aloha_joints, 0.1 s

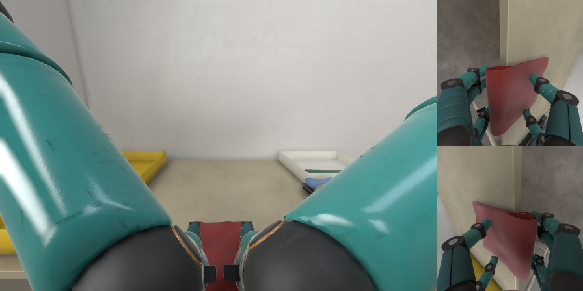R joints 85 33 -105 119 23 -84 -58, 424 -51 -2, 64 0 -77, -77 -1 -64, 65, tips 0 -41 146, 12 40 147, -12 40 147. L joints 98 27 -117 118 28 -78 -45, 422 44 -1, 64 -1 -77, 77 -1 64, 64, tips 0 41 146, 12 -40 147, -12 -40 146. Torso joints 467. Base. Head 0 14. Camera 201 0 287, 97 0 -25, 0 -100 0
[1.705, 0.476, -2.048, 2.059, 0.495, -1.359, -0.780, 0.51, 0.000, 0.041, 0.146, 0.012, -0.040, 0.147, -0.012, -0.040, 0.146, 1.487, 0.581, -1.835, 2.070, 0.404, -1.466, -1.018, 0.51, 0.000, -0.041, 0.146, 0.012, 0.040, 0.147, -0.012, 0.040, 0.147, 0.467, 0.000, 0.000, 0.000, 0.002, 0.250]

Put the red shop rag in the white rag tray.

[1.713, 0.484, -2.044, 2.057, 0.502, -1.349, -0.789, 0.51, 0.000, 0.042, 0.146, 0.012, -0.040, 0.147, -0.012, -0.040, 0.146, 1.493, 0.586, -1.829, 2.070, 0.413, -1.462, -1.024, 0.52, 0.000, -0.041, 0.146, 0.012, 0.041, 0.147, -0.012, 0.041, 0.147, 0.467, 0.000, 0.000, 0.000, 0.002, 0.250]
